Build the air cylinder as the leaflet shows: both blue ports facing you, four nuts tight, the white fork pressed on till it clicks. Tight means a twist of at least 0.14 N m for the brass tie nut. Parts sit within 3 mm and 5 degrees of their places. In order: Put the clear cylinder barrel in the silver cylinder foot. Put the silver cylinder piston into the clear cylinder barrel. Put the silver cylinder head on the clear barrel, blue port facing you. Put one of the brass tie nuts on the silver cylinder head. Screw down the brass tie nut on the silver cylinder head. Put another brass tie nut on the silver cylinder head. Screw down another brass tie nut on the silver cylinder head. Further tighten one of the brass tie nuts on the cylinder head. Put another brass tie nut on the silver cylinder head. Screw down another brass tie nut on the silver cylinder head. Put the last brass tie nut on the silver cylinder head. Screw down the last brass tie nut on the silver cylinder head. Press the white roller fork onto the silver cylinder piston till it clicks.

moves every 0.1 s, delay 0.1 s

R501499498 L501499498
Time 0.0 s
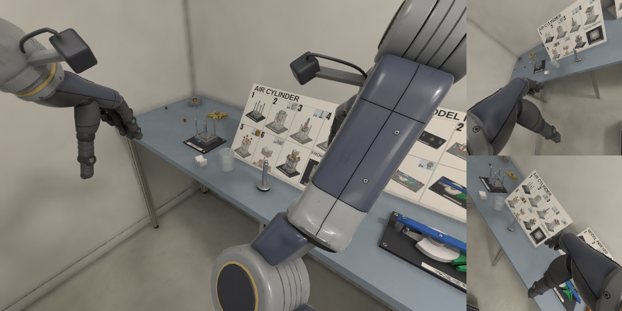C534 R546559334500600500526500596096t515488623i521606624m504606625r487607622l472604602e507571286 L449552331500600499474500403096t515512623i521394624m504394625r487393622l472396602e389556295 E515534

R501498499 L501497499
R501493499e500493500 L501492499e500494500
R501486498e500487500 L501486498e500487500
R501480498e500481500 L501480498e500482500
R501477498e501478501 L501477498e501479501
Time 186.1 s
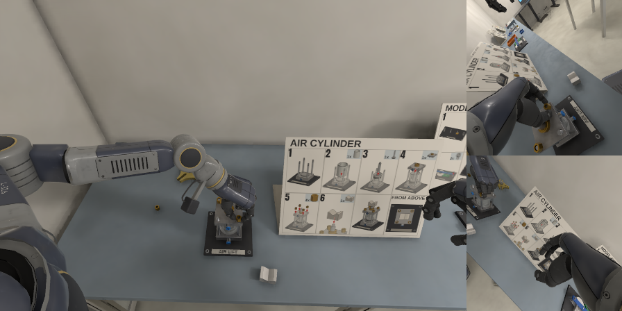C545 R593595300500600500475500597034t515522625i523571625m506571625r490541566l479539560e621591218 L502635328499600500400500506007t515468624i516438625m506455563r490458556l478458551e403568313 E515545

L500500499500472499500m500501503r500501502l500501502e502476502
L500500498500472499500i499499500r500501506
L500499498500471500500m500501508r500501506l501502505
L500498499500470500500m500500505r500501504l500501504
L499499500500463500500m500500503r500500502l500500503
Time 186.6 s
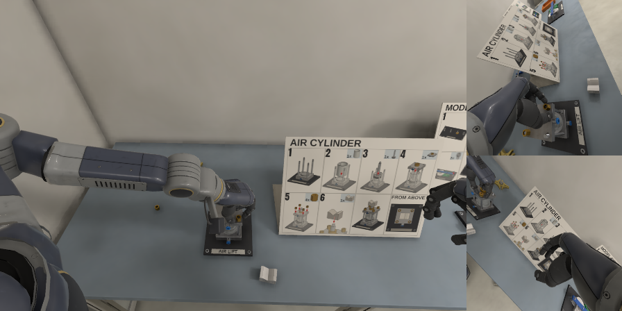C545 R593594300500600500475500597034t515522625i523571625m506571625r490541566l479539560e621590218 L502635328499600500411499454010t515471624i515435626m506456566r490459561l478459554e403562314 E515545

L500500500501455500500m500500502r500500502l500500502
L500499501501451500500m500500502r500500502e537541516
L500499500500450500500r500500502
L500500500500450500500m500500502r500500502l500500501e554530517
L499501499500453501500m500500502l500500501
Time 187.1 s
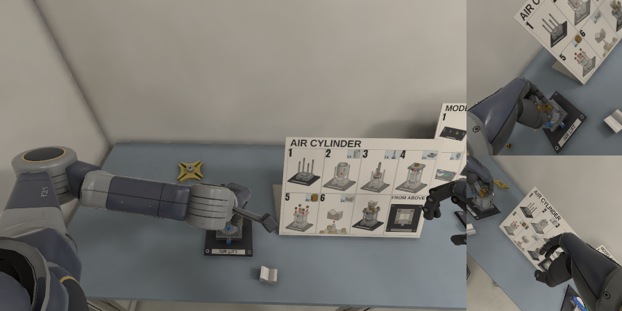C545 R593595301500600500475500597034t515522625i523571625m506571625r490541566l479539560e621591218 L503635328501600499482500402010t515471624i515435626m507456571r490460565l478460558e423587321 E515545

L498500498500469502500m500500502
Lm500500502
L498501499500498501500l501501501
hold
Lt500496500i500504500
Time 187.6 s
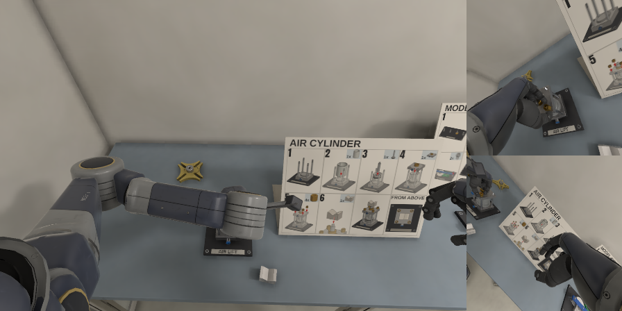C545 R593595300500600500475500597034t515522625i523571625m506571625r490541566l479539560e621591218 L502635328500600500518500402010t515471624i515435625m507457574r490460566l479461559e432592322 E515545

Lt500495500i501505500
L499500499500501500500t500495500i501506500
Lt500497499i500504499
L498499500500504500500t501487496i502513496m500500498r500500498l500500499
L499499500500514500500t501484494i502515494m500500497r500500497l500500497
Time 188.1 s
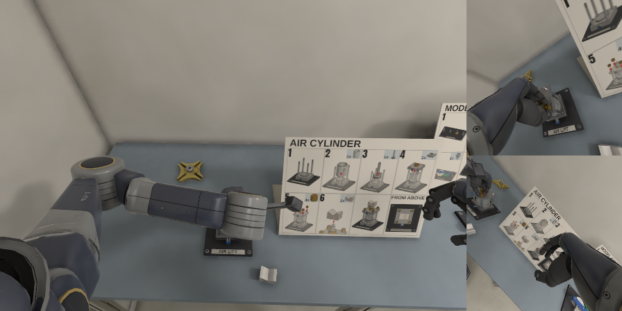C545 R593595300500600500475500597034t515522625i523571625m506571625r490541566l479539560e621591218 L502635328500600500517500402003t515466624i516440626m507457574r490460566l479461559e432591322 E515545

L499500499500526500500t502483494i503516494m500500497l501500497e469482498
L499499500500540499500t501489497i502509497m500500497r500500497
L499499500500550500500t501488496i502511496m500500497r500500497l501499498e445468484
L499500499500553500500t501485495i502513495m500500497l500500498
L499500498499553500500t501482494i502515494m500500497r500500497l500500498e461454484
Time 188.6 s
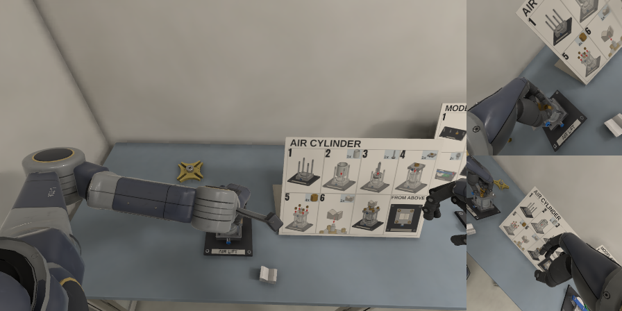C545 R593595300500600500475500597034t515522625i523571625m506571625r490541566l479539560e621591218 L502635328499600500460500408001t515465624i516442625m507456570r490460562l479461556e414581318 E515545

L499500499499545499500t502481493i503518493m500500497r500500497l500500498
L499500499500534498500t502480492i504520491m500500497l500499498
L499500499500529499500i504519492m500500497r500499498l500499498
L499500499499528500500t502481493m500500497l500499498
L500499499500527499500t505484494i497517493r499499498
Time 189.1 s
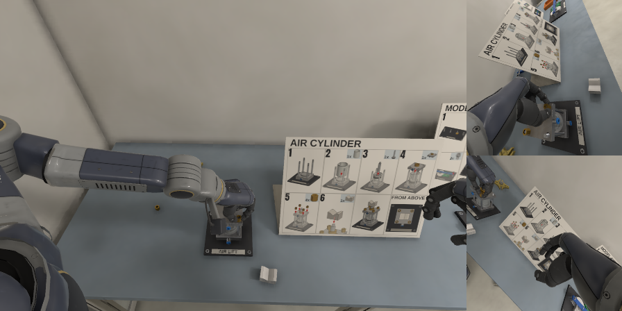C545 R593595300500600500475500597034t515522625i523571625m506571625r490541566l479539560e621591218 L502635328499600500408499462000t513463623i522443625m507456565r491460558l479460553e404559314 E515545

L500499500500526499500t507486495i497515494m500499498l500499499e498515499
L500499500500526500500t508484494i499516493r499499499e496538498
L499499500500527500500t507482493i503517493r500498499e500547498
L499500499500531500500t504482493
L499500498500532500500t501488496i500511496
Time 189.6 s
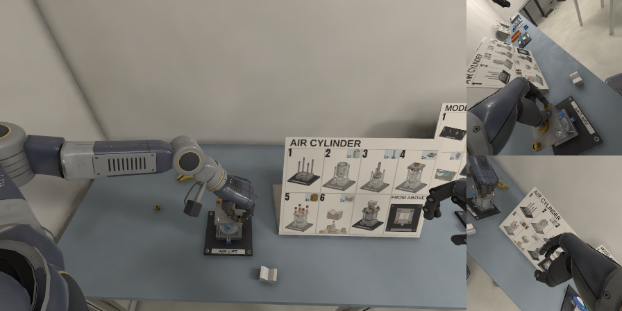C545 R593595301500600500475500597034t515522625i523571625m506571625r490541566l479539560e621591218 L502635328500600500401500511001t517464624i517442625m507455563r490458556l478459551e404568314 E515545

L499499498500521500500t500493498i500507497
hold
L499499498500501500500
Lt500491497i501509497
Lt500493498i501508498
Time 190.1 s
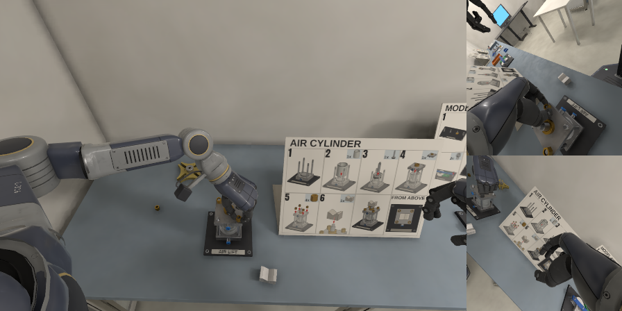C545 R593595300500600500475500597034t515522625i523571625m506571625r490541566l479539560e621591218 L502635328500600500409500541002t517465624i516441625m507455563r490457556l478459551e408574316 E515545

L500500499t500498499i500503499
L500500499500496500500t500501500i500499500
L499500499500481500500t501502500i500498500e489490494
L499500499501466500500t501503500i500496500
L499499499501465500500e489470495
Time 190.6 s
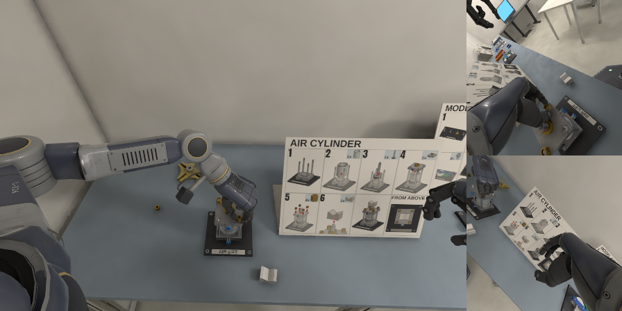C545 R593595300500600500475500597034t515522625i523571625m506571625r490541566l479539560e621591218 L502636328499600500402500522005t517467624i516439625m507455563r490457556l478459551e404570314 E515545

L499499499500470499500
L499499500500473500500t499502500m500500502r500501502l500501502e503465503
L500499499500473500500t498502500i499499500m500501507r500502506l500502505
L500499498500473499500m500500506r500501505l500501504
L500500498500473499500m500500504r500501503
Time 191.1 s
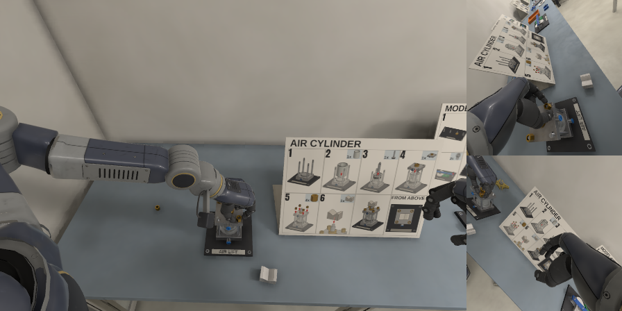C545 R593595301500600500475500597034t515522625i523571625m506571625r490541566l479539560e621591218 L502636328499600500404499472009t517470624i516437625m507456565r490458558l478460553e404557314 E515545

L499499500500471500500i500499500m499502504r500500502l501500502
L499499500500464500500m499502504r500500502
L500499500500457500500m499500505r500500502l500500502e521542510
L500499501501453500500m500500502r500500502l500500502e535536517
L500500501501453500500m500499502r500500502
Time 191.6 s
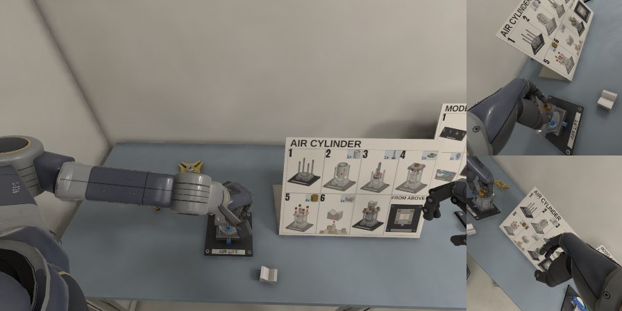C545 R593595300500600500475500597034t515522625i523571625m506571625r490541566l479539560e621591218 L502635328500600499439499421010t516471624i515435625m506458572r490459563l479460557e408574316 E515545

L500500499500453501500r500500502e550530518
L499500498500456501500l500500501
L499500498500473501500r500501501
Lr500501501
L498500499500498501500l501501501
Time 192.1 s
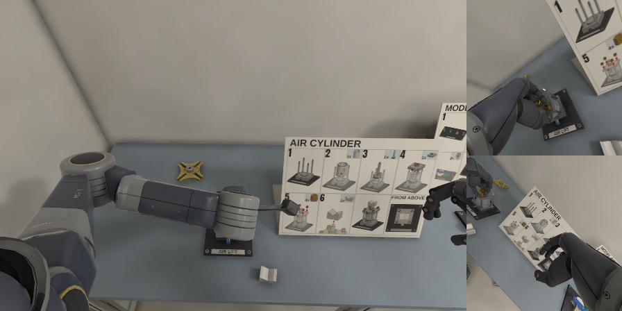C545 R593595300500600500475500597034t515522625i523571625m506571625r490541566l479539560e620591218 L502635328501600500510500401010t516471624i515435625m506457574r490459565l478460559e429589322 E515545

L498500499
hold
Lt499497500i500502500
L499500499500501501500i500503500
Lt500497500
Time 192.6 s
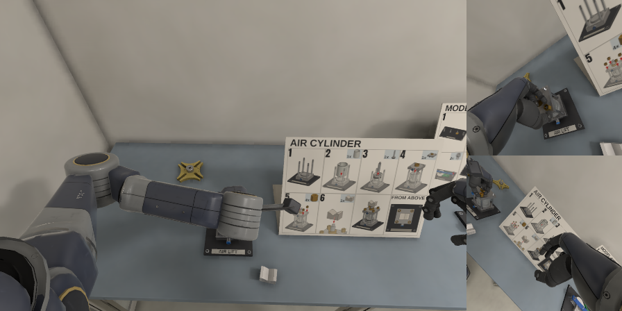C545 R593595300500600500475500597034t515522625i523571625m506571625r490541566l479539560e621591218 L502635328500600500512500401009t515470624i515435625m506457574r490460566l479461560e430589322 E515545

L499500499500502500500t500497500i500503500
L499500499500504500500t500497500i500503500
L499499500500515500500i500503500e484490498
L499499500500528500500t500502500i500504500e468481495
L498500500500541500500t501492498i501507498m500500499r500500499l500500499e454473488
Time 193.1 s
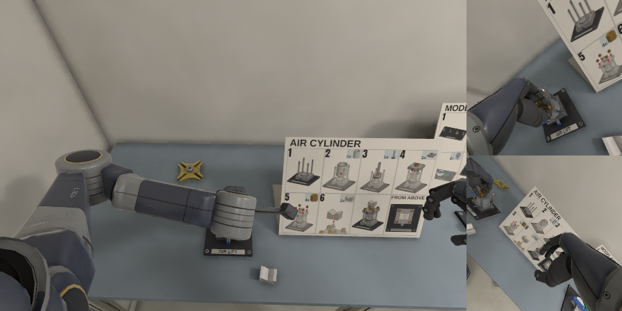C545 R593595300500600500475500597034t515522625i523571625m506571625r490541566l479539560e620591218 L502635328499600500495500400004t515467624i516440625m506457574r490460566l479461560e427587322 E515545

L498500499500550500500t502478492i504519492m500500497r500500497l500500498
L498500498500552499500t503466484i506529484l501500497e453461480
L498500499499550499500t502469486i505527486m500500497r500500497
L498499500500542499500i504527485m500500497r500500497l501499497
L497498503501531499500t500476489i505527486m500500497r500500497
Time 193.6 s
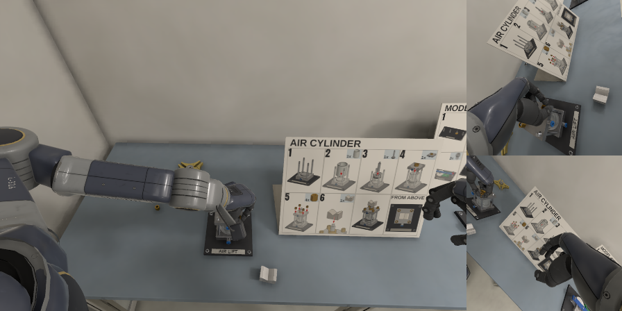C545 R593595301500600500475500597034t515522625i523571625m506571625r490541566l479539560e621591218 L503636327499600499419499442000t519459622i517444624m506457571r490460563l479461557e405568315 E515545

L496499504500526500500t498478490i505525487m500500497r500500497l500500498
L495500505500525500500t498482491i504521490m500500497r500500497l500500498
L495500506501525500500t494509504i499495503m500500506r500500505l500501505e501497500
L496500506501526500500t495502501i500501500m500500506l500500504e493530496
L496500505500527499500t495493498i501509496m500500502r499499502l500500502e491549494
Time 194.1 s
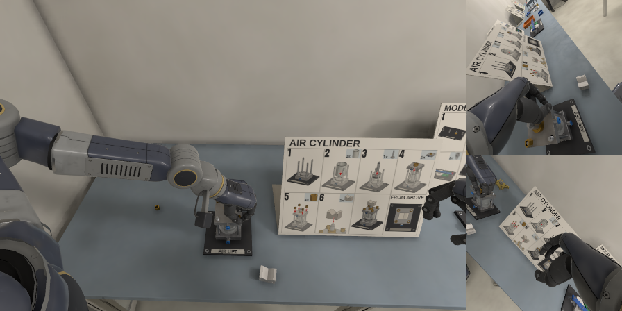C545 R593595301500600500475500597034t515522625i523571625m506571625r490541566l479539560e620591219 L502635327499600500401499488000t522456622i517445624m506457570r491461562l479461557e405554316 E515545

L497500505500528499500t495492497i501509496m500500497r500500497l501500497e499551496
L498500505501531500500t494497499i501505498r500500497l501500497e510536503
L498500504501532500500t494500500i501504499m500500497r500500497l501499498e517520509
L499500504500522500500t493501500i500503499m500500497r500500497l500500498e513509508
Lt493502501i500502500m500500497l500499498
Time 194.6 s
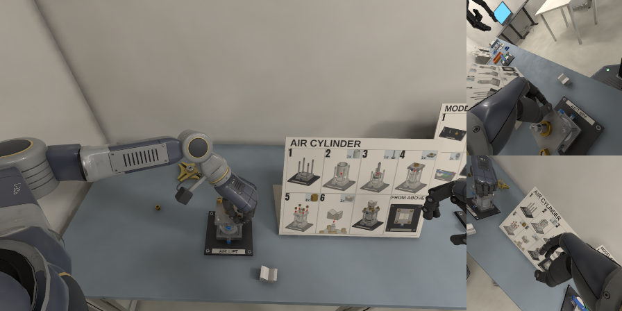C545 R594595301500600500475500597034t515522625i523571625m506571625r490541566l479539560e621591219 L502635327500600500409500542000t522455622i517444624m506457569r490460561l479460555e407574316 E515545

Lt493503501i500501500r500499498
Lm500499499r499498500
Lt493503501i500500499
Lt493506502i499498500m500500502r500500501l500500501
Lt493512502i499494501m500502504r500499503l501501502
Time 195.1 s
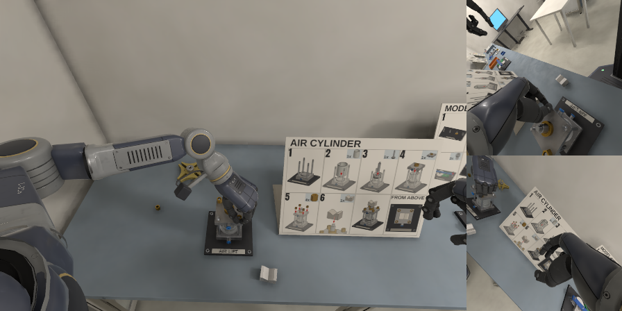C545 R593595301500600500475500597034t515522625i523571625m506571625r490541566l479539560e621591219 L502635327500600499411500545000t522456622i516444624m506456566r490459559l479460553e409575317 E515545

Lt493516502i499491501m500500504r500500504l500501505
L500500504t493516501i499492500m500500502r500501503
Lt493511500m500500502r500500502
Lt498504500m500501503r500500502l500500502
Lr500500502
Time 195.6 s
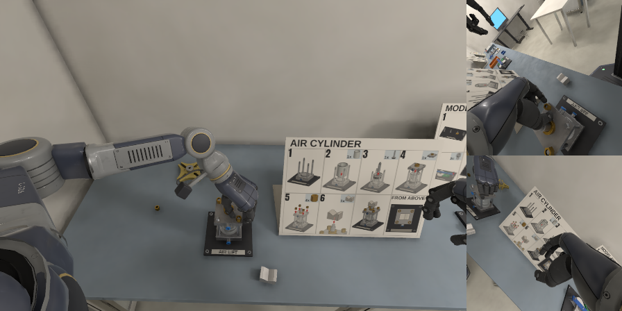C545 R593595300500600499475500597034t515522625i523571625m506571625r490541566l479539560e621591218 L502636328500600500410500544012t516472624i515434625m507457571r490459564l479461558e409575316 E515545

Lt499502500m500500502
Lr500501501
hold
Lr500500501
Lt499502501
Lt499499501i500502501
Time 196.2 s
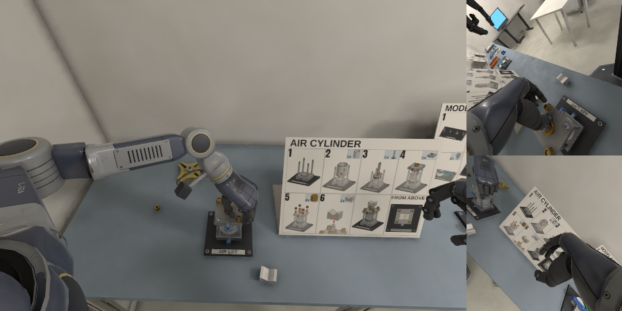C545 R593595300500600500475500597034t515522625i523571625m506571625r490541566l479539560e621591218 L502635328500600500410500544013t515473624i515433625m507457574r490460566l478461559e409575316 E515545

Lt500495499i501506499r500500499
L499500500500497500500t501482495i502517495m500500498r500500497l501500498
L499500499500482500500t500499500i499500500m500499501r499500500l501500500
L499499499501465500500i499495501r500500501e481484489
L499499499501461500500t500507502i499493502l500500501
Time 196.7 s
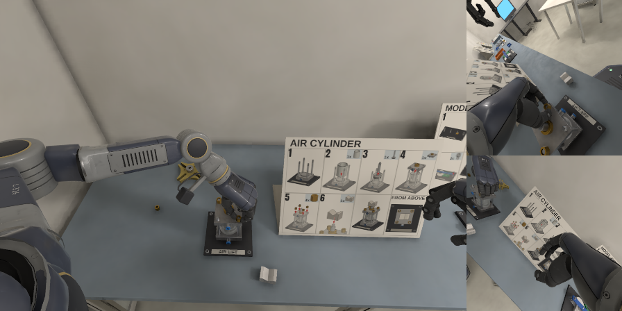C545 R593595300500600500475500597034t515522625i523571625m506571625r490541566l479539560e621591218 L502636328499600500404499527004t515467623i516439624m507457573r490460565l479461559e407574315 E515545

L499499498500465499500t500504501
L500500498500468499500t500501500i500499500e493490496
L500500499500468500500i500501500
L500499499500468500500
L500499499500467499500
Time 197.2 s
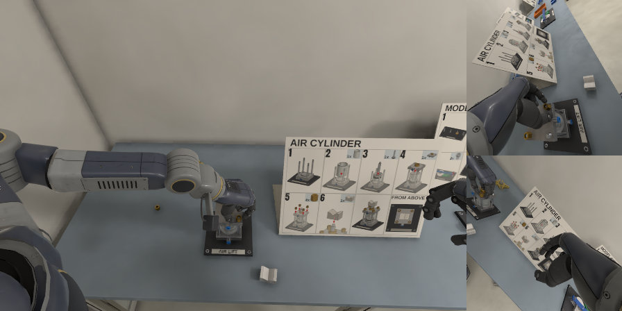C545 R593595300500600500475500597034t515522625i523571625m506571625r490541566l479539560e621591218 L502636328499600500407499463011t515471624i515435625m507456575r490460566l479461559e402567312 E515545

L499499500500462499500
L499499500501455500500
L500499500501451500500
L500500500500450500500e549535517
L499500500500450501500
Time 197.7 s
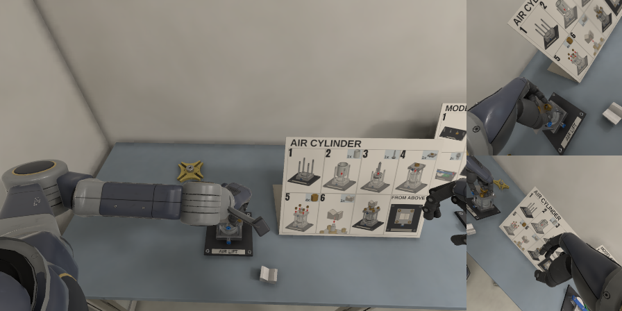C545 R593595301500600500475500597034t515522625i523571625m506571625r490541566l479539560e621591218 L502635328501600500461500408011t515471624i515435626m507456575r490460566l479461559e411586314 E515545

L499500500500451501500e559527512
L499501498500465501500
L498501497500485502500
hold
L498500499
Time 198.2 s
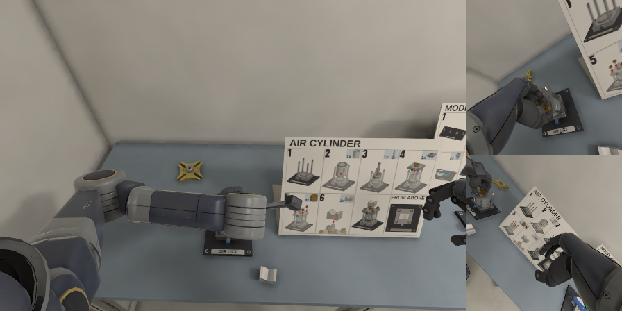C545 R593595300500600500475500597034t515522625i523571625m506571625r490541566l479539560e620591218 L502635328500600500519500402011t515471624i515435626m507456575r490460566l479461559e432598319 E515545

Lm499501500
Lt500499500i500502500
Lt500495500i501506500
hold
L499500499500501500500i501505500
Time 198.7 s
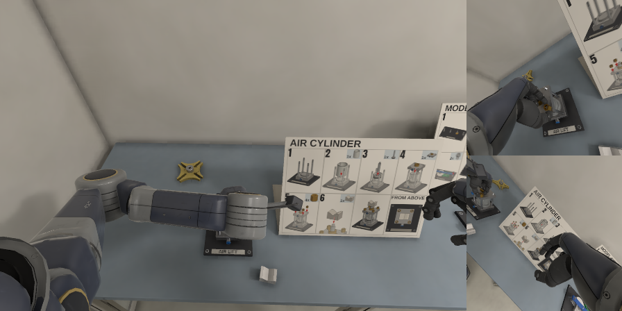C545 R593595300500600500475500597034t515522625i523571625m506571625r490541566l479539560e621591218 L502635328500600500519500402006t515469624i516438626m506457575r490460566l479461559e433598319 E515545

L499500499500503499500i500503499
L498500499500512499500t501492498i501509497m500500498r500500499l500500499
L499500500500524500500t501486495i502514494m501500497r500500497l500500497e473486498
L499499500500537500500t501486495i502514495l501500497
L499499499500548500500t501485495i502514495m500500497r500500497e446470487
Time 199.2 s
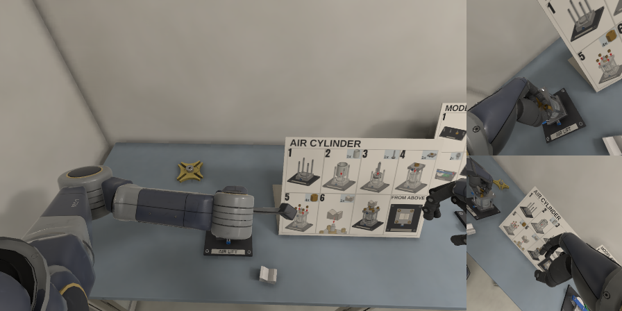C545 R593595300500600500475500597034t515522625i523571625m506571625r490541566l479539560e621591218 L502636328499600500493500400001t515466624i516443625m506457572r490460564l479461558e426595318 E515545

L499499499500553500500t501482494i503517494m500500497r500500497l501499498
L499500498500554500500t502479492i504520492m500500497l500500498e455458484
L499500499500548499500i504521491m500500497r500500497l500500498
L499499499499539499500t502482493i501519492m500500497r500500497l500500498
L500499498499534499500t505485495i496516493m500500497l500499498
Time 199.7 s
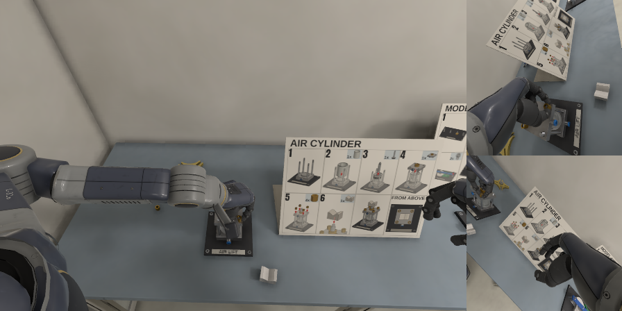C545 R593595300500600500475500597034t515522625i523571625m506571625r490541566l479539560e621591218 L502636328499600500416499446000t512464623i520443625m506457568r490460560l479461555e403575312 E515545

L499499500500532499500t507488496i501514494m500500497r500499497l500499498
L498499501500531499500t505489496i502512495m500500497l500499498
L499500501500531500500t503490497i502511496e504516502
L499499499500532500500m500499498r499499499l500499499e505540499
L499499499499534500500t499485495i503517494e512542502
